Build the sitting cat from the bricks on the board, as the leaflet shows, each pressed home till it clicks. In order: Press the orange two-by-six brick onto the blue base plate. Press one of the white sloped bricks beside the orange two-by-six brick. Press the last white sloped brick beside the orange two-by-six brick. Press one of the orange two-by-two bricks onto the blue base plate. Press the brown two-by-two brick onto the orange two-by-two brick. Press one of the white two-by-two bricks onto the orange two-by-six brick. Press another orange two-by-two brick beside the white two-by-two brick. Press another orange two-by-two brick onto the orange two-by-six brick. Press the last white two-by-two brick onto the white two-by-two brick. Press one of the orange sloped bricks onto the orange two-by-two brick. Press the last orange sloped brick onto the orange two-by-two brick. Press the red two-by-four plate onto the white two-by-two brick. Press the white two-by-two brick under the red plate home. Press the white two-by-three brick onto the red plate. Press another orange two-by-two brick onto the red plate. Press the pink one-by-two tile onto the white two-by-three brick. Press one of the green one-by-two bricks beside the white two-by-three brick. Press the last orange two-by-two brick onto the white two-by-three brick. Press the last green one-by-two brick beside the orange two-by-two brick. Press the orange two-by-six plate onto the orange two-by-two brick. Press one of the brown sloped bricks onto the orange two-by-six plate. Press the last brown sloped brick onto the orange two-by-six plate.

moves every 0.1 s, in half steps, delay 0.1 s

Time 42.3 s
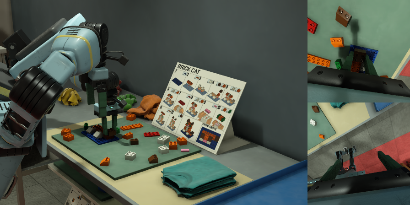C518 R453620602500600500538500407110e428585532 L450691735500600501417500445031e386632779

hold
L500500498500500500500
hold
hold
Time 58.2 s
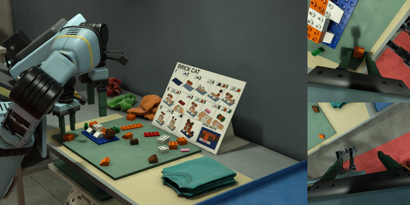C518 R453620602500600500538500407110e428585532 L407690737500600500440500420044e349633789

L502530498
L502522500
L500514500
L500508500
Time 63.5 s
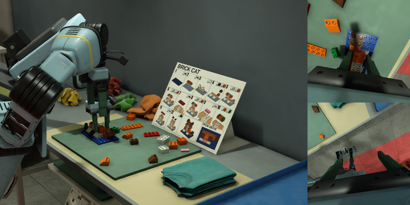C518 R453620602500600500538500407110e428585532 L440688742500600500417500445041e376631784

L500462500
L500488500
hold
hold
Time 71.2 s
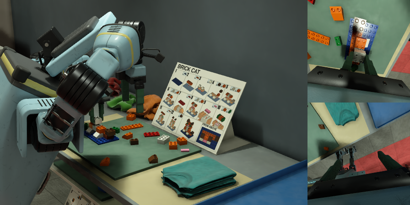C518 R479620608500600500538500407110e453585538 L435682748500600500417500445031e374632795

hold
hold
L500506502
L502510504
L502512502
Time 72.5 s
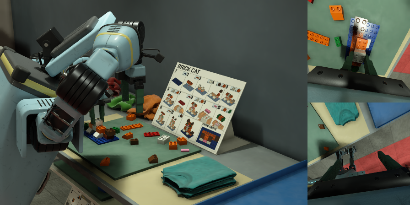C518 R479620608500600500538500407110e453585538 L436684749500600500417500444031e374633795

L496506502
L496514502
L496522504
hold
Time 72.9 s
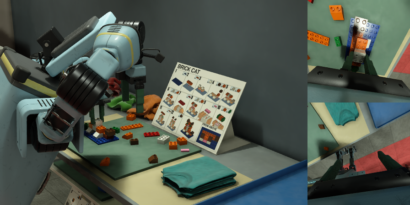C518 R479620608500600500538500407110e453584538 L436684749501600500417500444031e373633795

L498524504
hold
hold
L498514502
L498506502
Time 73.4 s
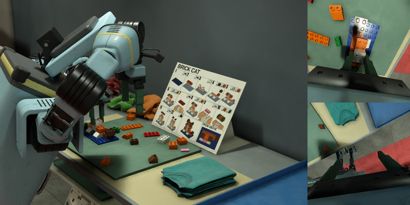C518 R479620608500600500538500407110e453585538 L436685749501600500417500444031e373633795

L496504502
L494506504
L496510502
L498518500
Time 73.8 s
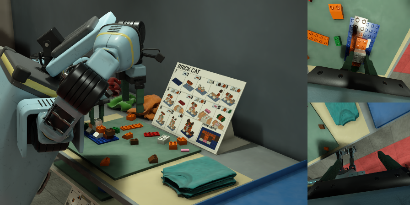C518 R479620608500600500538500407110e453585538 L435685749500600500417500444031e373633795

hold
hold
L498506498
L498502498500500502515
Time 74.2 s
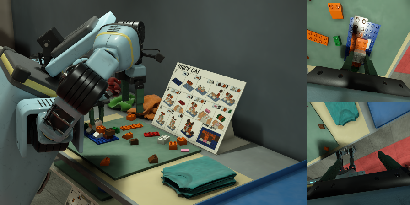C518 R479620608500600500538500407110e453585538 L435686749500600500417501444031e373633795

L498500498500500502510
hold
hold
hold
hold
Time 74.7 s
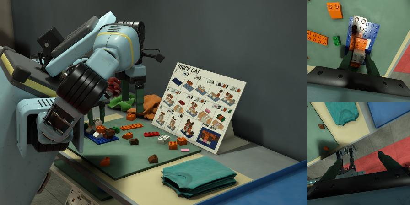C518 R479620608500600500538500407110e453585538 L435686749500600500417500444041e373633795

L506472498e506484500
L518450495500498498503e520476499
L557460486500490498500e563478495
L596486475500482500500e605484490
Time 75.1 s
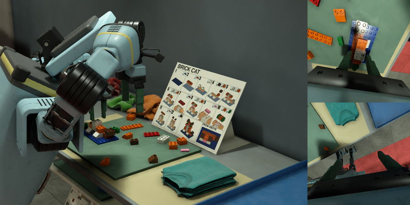C518 R479620608500600499538500407110e453584538 L438679748501600501418501443044e375630795

L615506470500476502500e618490479
L609520470500474500500e606496472
L584536476500480498500
L557548484500486498500
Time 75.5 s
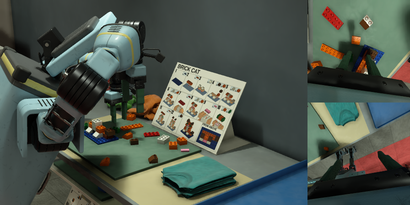C518 R479620608500600500538500407110e453584538 L463682742499600500430500429044e402629789

L533546492500490498500
L512534497
L502518500500498500500
hold
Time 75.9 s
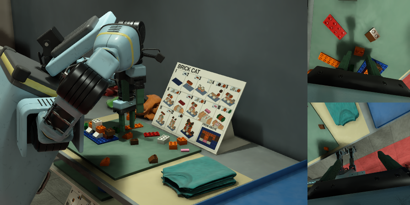C518 R479620608500600499538500407110e453584538 L467690740499600500433500426044e406632788

hold
hold
L500518500
L500534500500502498500
L498534498
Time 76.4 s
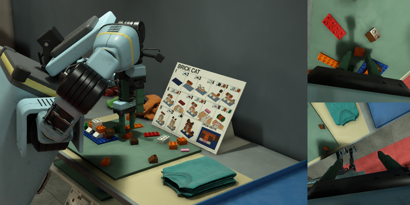C518 R479620608500600500538500407110e453584538 L467691741499600500433500425044e406633788

L498526498
L500516500
L500508500
hold
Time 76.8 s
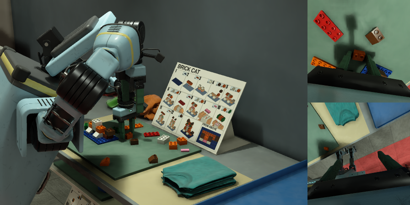C518 R479620608500600500538500407110e453584538 L467697740500600500433500426044e406636788

hold
L500500502500500500460
L500500502500500500460
L500500500500500500466
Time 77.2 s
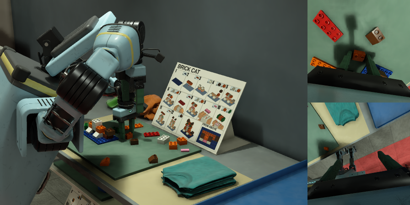C518 R479620608500600500538500407110e453584538 L467697740500600500433501426034e406636788

hold
hold
hold
L498476500500502502500
L494450502500506502500
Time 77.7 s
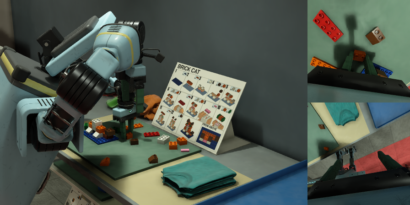C518 R479620608500600500538500407110e453584538 L467695740500600500432500426031e406635788

L483428507500508500500
L471418516500510500500e465460513
L448426524500514500500
L425446533500516502500
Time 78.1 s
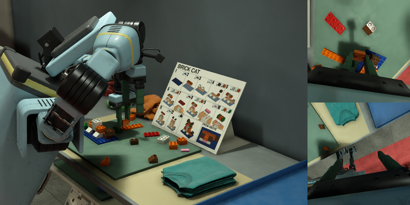C518 R479620608500600500538500407110e453585538 L460679743500600501426501432031e399628791

L413470538500516502500
L407490541500516502500
L405500541500514500500
L411506540500512500500
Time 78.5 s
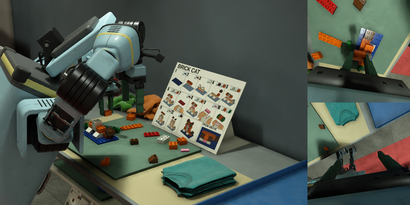C518 R479620608500600500538500407110e453585538 L443675751500600501420501440031e383628794

L434520529500508502500
L461532517500504502500
L483532509500502502500
L496526504
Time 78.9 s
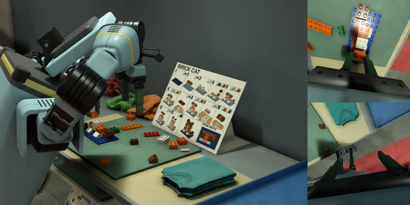C518 R479620608500600500538500407110e453585538 L430681757500600500417500445031e363633795

L502518502
L502512502
L500506500
hold
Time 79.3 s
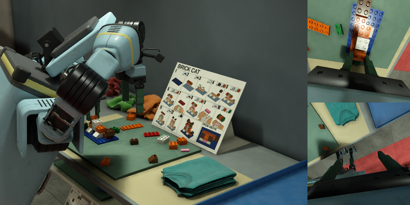C518 R479620608500600500538500407110e453585538 L430683757500600500417500445031e363633795

hold
hold
L504502494
L507506488
L505508492
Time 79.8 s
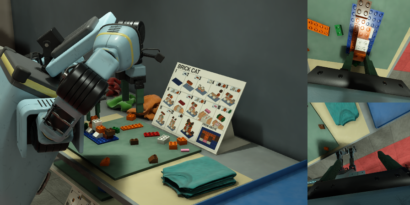C518 R479620608500600500538500407110e453585538 L431684756500600500417500445031e364634795

L502508498
L500512500
L500516500
L500516500
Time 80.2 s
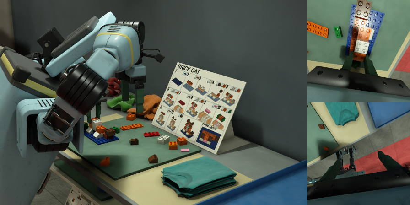C518 R479620608500600500538500407110e453585538 L431685755500600500417500445031e365634795

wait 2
L500506500
L500502500500500500515
L500500500500500500510
hold
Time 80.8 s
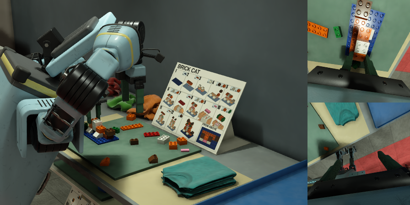C518 R479620608500600500538500407110e453585538 L431686755500600501417500445037e365634795

hold
hold
hold
L500472498500502500500
L503448488500510500503e514480501
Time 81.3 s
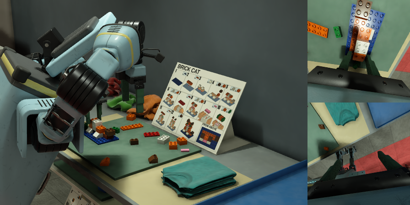C518 R479620608500600500538500407110e453585538 L431686755500600500417500445041e365634795

L512456451500530500500e548476502
Re500500500 L518480413500552500500e582476500
L524496397500566502500e605482496
L525500400500572500500e611484486
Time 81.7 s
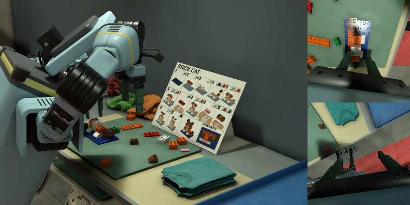C518 R479620608500600499538499407110e453584538 L433678745500600501407500464044e375630795

L523502405498576500500e608486476
L523500407498580500500
L525500410498582500500
L525500412498584500500
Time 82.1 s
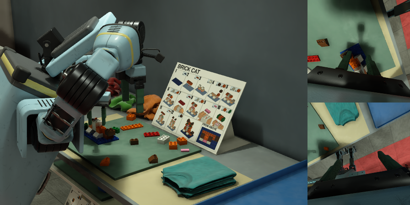C518 R479620608500600499538499407110e453585538 L439678724500600501402500521044e399626790

L522500413500584500500e598492447
L519500409500584500500e597492437
L519500407498580500500e589496432
L521504407498580500500
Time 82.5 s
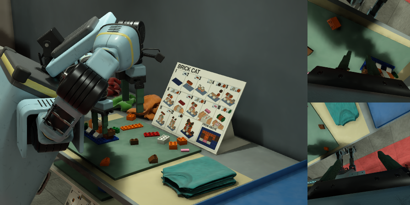C518 R479620608500600499538499407110e453585538 L443678705500600501434500575044e422625778

L521514407500576500500
L521526409500570498500
L517536429498556498500
L512544453498540500500
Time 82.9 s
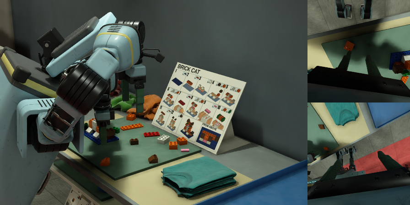C518 R479620608500600499538499407110e453585538 L448682682500600500492500600044e442629758

L506540476498526500500
L501530490500514500500e507512490
L500516498500506500500
hold
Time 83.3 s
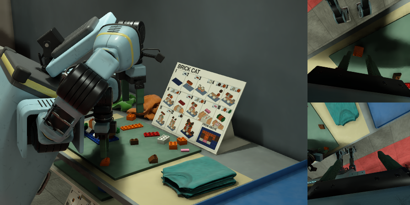C518 R479620608500600500538500407110e453585538 L449689677500600500509500600044e444633754

L500500500
hold
L500502500
L500516500500502500500
L498530500
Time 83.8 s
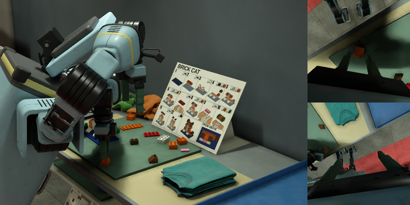C518 R479620608500600500538500407110e453585538 L450690677500600500510500600044e444634754

L498532500500502500500
L500524500
L500514500
L500508500
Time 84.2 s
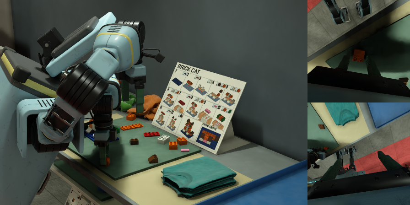C518 R479620608500600500538500407110e453585538 L449696677500600500511500599044e444637754

hold
hold
L500500500500500500460
L500500500500500500460
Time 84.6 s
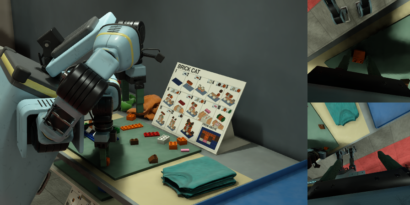C518 R479620608500600500538500407110e453585538 L449697677500600500511500599044e444638754

L500500500500500500464
hold
hold
hold
L500478504500488500500
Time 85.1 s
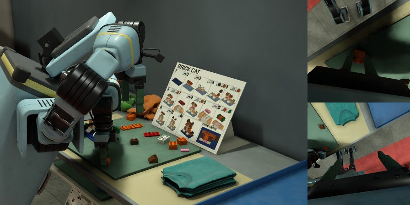C518 R479620608500600500538500407110e453585538 L449697677500600500511500599031e444638754

L499454510500472500500
L496438528500454500500
L492436548500438500500
L491448564500428500500e453460561
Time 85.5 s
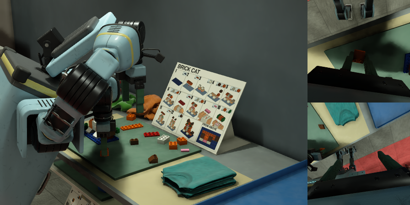C518 R479620608500600500538500407110e453585538 L449685683501600499478501598031e440631760

L491464572500424500500
L490478575500422500500
L490488577500420502500
L490494577502418502500
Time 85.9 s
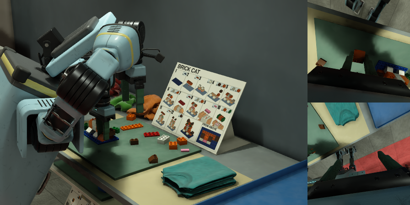C518 R479620608500600500538500407110e453585538 L447679697501600499433501574031e430627771

L490496575502418500500e430494553
L489498573500418500500e426490547
L489502573500418500500
L491502574500422502500
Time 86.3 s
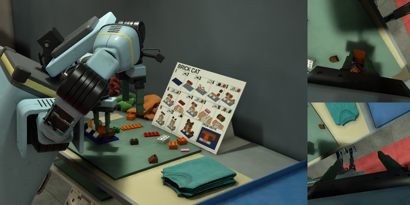C518 R479620608500600500538500407110e453585538 L444679716501600500401501512031e410626786

L492500576500424502500
L492500580502426500500
L490500581502434500500e420506526
L489502573500450500500e428504519
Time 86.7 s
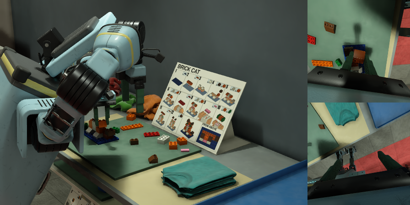C518 R479620608500600500538500407110e453585538 L442679731500600500407500464031e397628791

L492504558500468500500e443506512
L496512532502484500500e471506506
L499520510
L500518500
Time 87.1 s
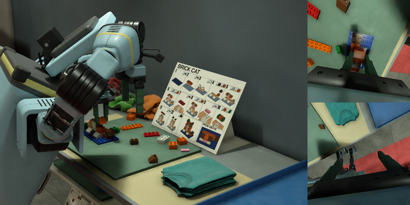C518 R479620608500600500538500407110e453585538 L441681741500600500417500445031e385629794

L500512500
L500506500
hold
hold
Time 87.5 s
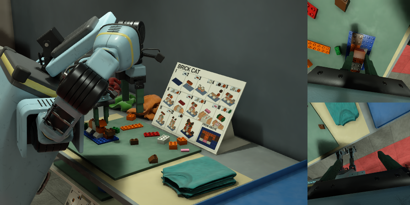C518 R479620608500600500538500407110e453585538 L441683741500600500416500445031e385630794

L496506504
L491510509
L491510507
L498510502
L500514500
